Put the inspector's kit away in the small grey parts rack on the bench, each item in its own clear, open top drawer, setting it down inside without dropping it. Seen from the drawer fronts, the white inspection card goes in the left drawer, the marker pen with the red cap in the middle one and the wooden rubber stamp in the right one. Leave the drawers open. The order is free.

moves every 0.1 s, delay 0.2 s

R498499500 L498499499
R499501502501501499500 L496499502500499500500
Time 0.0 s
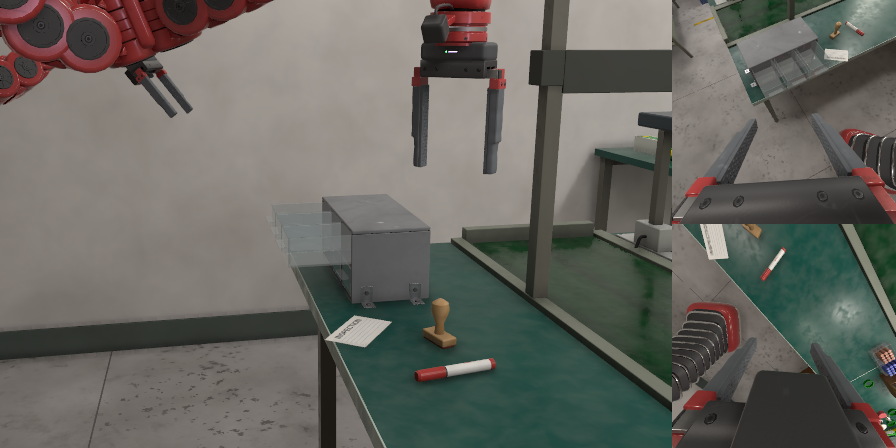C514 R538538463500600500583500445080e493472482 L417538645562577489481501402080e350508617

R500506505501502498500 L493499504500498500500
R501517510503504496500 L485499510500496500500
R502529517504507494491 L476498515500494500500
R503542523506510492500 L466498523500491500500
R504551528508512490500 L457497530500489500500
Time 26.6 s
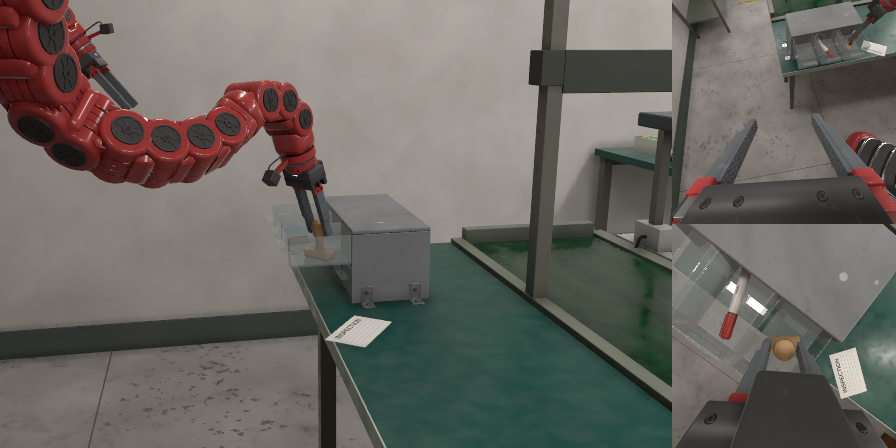C514 R494594598524595522569499428044e454538540 L383537668563577506509501400080e323504622

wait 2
R499494498
R498487496
R498475490
R499466483501500500506
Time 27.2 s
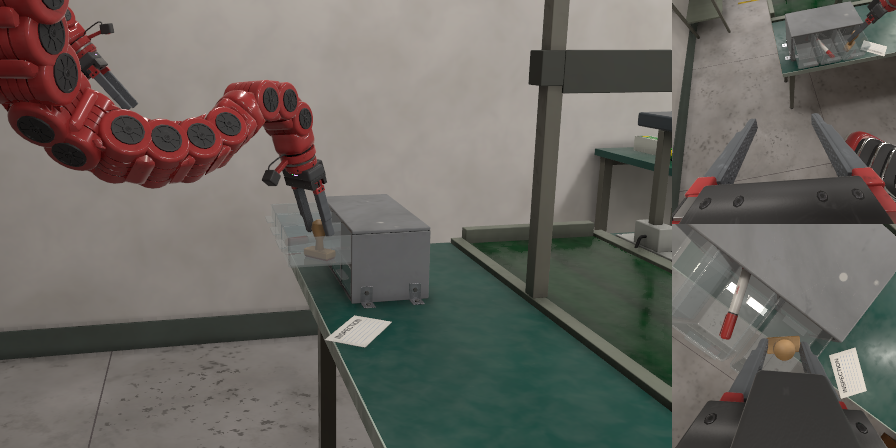C514 R494593598524595522569499428046e454538540 L383537668563577506509501400080e323504622

R504463470504497498500e518485461 Le500499501
R509466458508493495500
R512474446510490493500
R512480439511489493517
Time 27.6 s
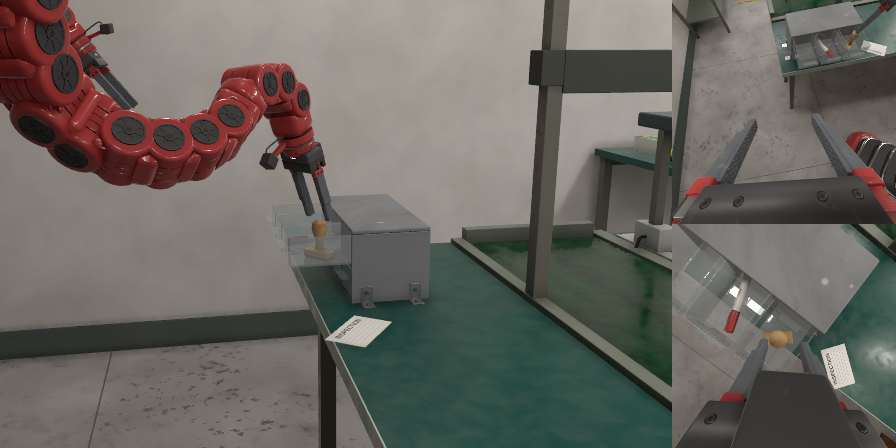C514 R494583592525594525570500428046e457534535 L383537669563577506509500400080e323504622

R512484436512489493500
R512487435512488493512
R512490436513488492500e493516410
R513493436514487491511e484523414
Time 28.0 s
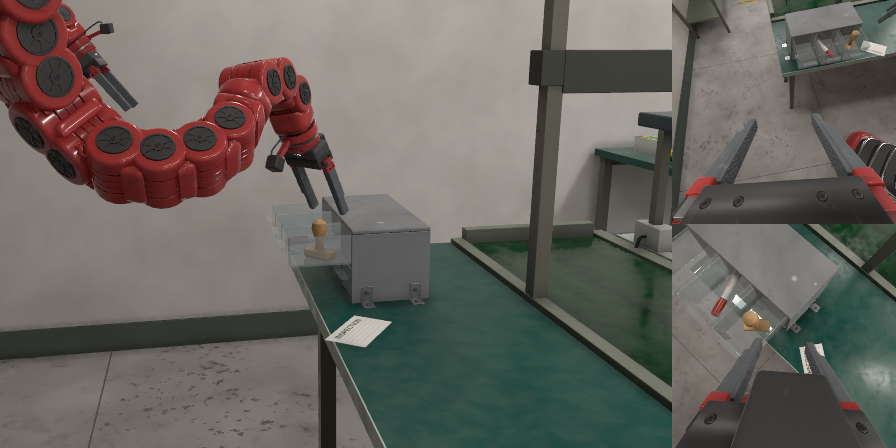C514 R499576574531587538577501437069e463534507 L383537668563577506509501400080e323504622

R514501435514487491500
R515506436514488491500
R513513443513490492500
R511517453512492493500
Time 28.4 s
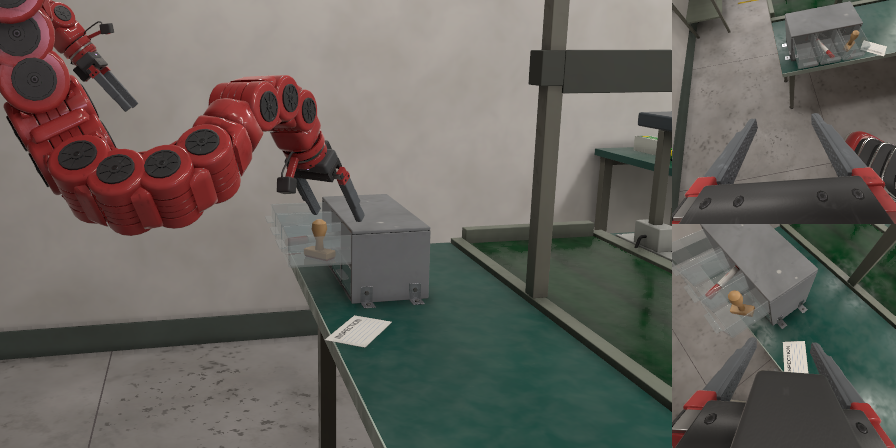C514 R504575555532578554585501448080e460539480 L383537668563577506509501400080e323504622

R508516466509494494500
R505514477506496495500
R502509486
hold
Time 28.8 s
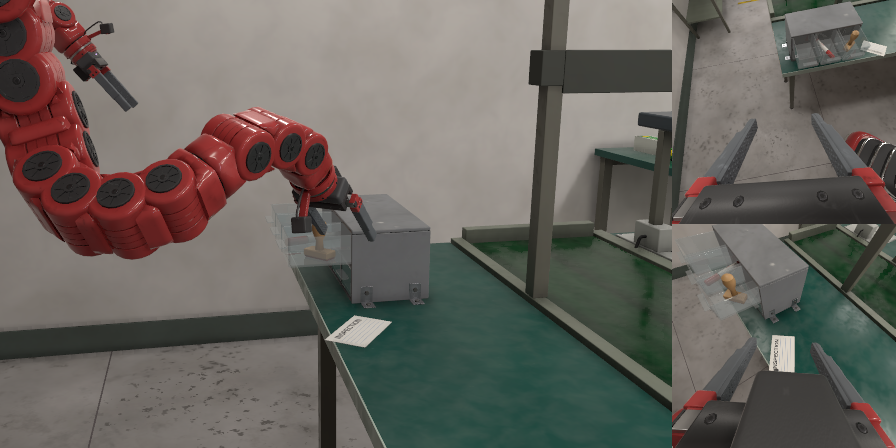C514 R507580541531569565590500456080e452548464 L383537668563577506509501400080e323504622

hold
R500499498
hold
R500499499
